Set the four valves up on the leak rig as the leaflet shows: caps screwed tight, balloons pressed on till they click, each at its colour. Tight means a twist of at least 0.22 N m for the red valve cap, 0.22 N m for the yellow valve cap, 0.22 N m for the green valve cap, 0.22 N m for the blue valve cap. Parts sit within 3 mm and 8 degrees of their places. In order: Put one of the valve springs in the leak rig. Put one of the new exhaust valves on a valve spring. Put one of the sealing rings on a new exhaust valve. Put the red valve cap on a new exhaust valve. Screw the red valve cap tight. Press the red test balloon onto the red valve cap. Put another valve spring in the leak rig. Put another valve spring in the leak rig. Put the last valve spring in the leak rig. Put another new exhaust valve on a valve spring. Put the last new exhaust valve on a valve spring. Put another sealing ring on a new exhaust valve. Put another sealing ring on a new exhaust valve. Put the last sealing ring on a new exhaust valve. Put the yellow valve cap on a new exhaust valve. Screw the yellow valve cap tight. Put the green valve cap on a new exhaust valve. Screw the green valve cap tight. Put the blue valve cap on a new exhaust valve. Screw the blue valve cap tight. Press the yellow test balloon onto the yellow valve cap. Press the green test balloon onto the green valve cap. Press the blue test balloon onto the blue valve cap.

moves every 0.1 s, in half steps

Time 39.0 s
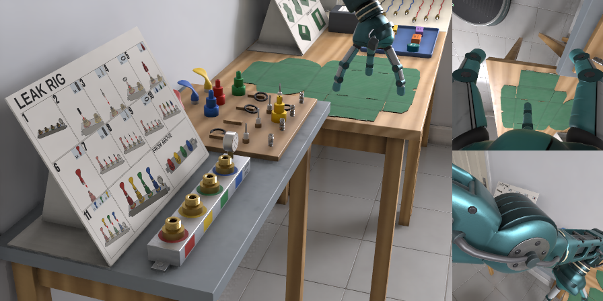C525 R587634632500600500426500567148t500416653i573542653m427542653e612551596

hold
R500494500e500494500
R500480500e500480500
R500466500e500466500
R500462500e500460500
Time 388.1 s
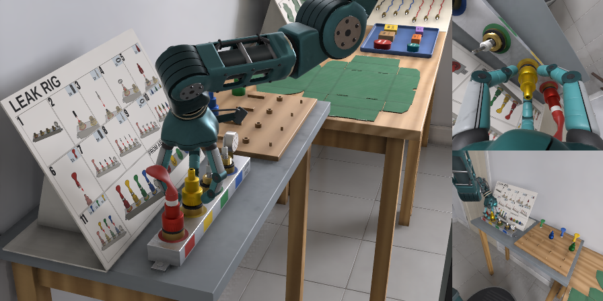C525 R487634502500600500499500400039t500472652i524514652m476514652e543568517

R500500500500428500500
R500498500500426500500
R502500501502426501500
R500500500501426503500
R500500500499426502500
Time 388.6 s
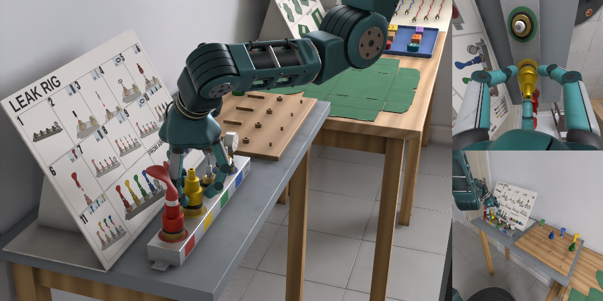C525 R487634502500600500555500416039t500472652i524514652m476514652e553574521

R499500502500426500500
R501502503500426500500
R500500500500426500500
R500500500500426500500
R499500502499424502500
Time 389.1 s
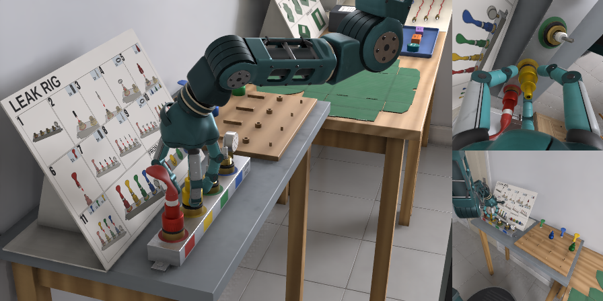C525 R486634502501600501595500468039t500472652i524514652m476514652e561578527

R501502503497424501500
R499500502500430500500
R498498499500456500500
hold
hold
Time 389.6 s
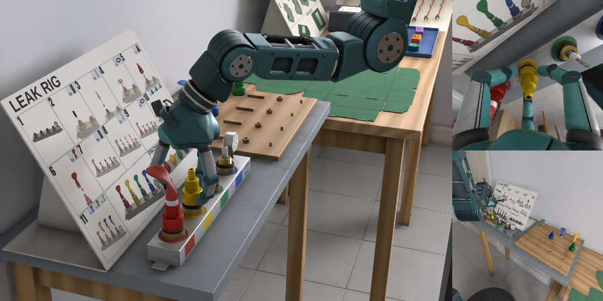C525 R486634502500600500599500514039t500472652i524514652m476514652e564579531

R500502500500500500500
hold
R501500503t500502500i498499500m502499500
Rt500505500i496498500m504498500
hold
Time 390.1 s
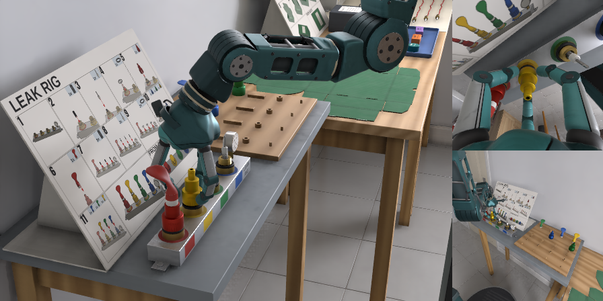C525 R486634502500600500599500514034t500475652i522513652m477513653e564579531

Rt500505500i496498500m501499500
Rt500505500i496497500m499500500
Rt500501499i499499499m502499499
Rt500508496i489494494m513493494
Rt500514493i481489490m521488490
Rt500515493i481489490m520488490
Rt500514494
hold
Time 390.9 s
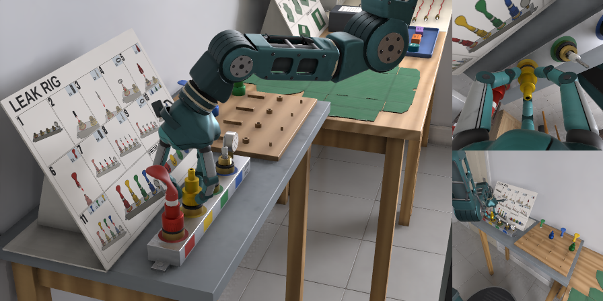C525 R486634502500600500599500514029t500478652i519511652m480512652e564579531

hold
R500500500500530500500
R500500500500558500500
R500500500500574500500
R500500500500574500500
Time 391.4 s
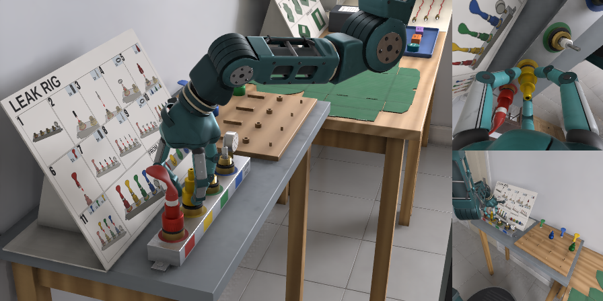C525 R487634502500600500597500475028t500478652i519511652m480512652e563578529

R500500500500574500500
R500500500500576500500t500515493i481489490m519489490
R500500500501576498500t500516493i480489489m521488489
R500500500501574498500t500517492i479488488m522487488
R500500500501574498500
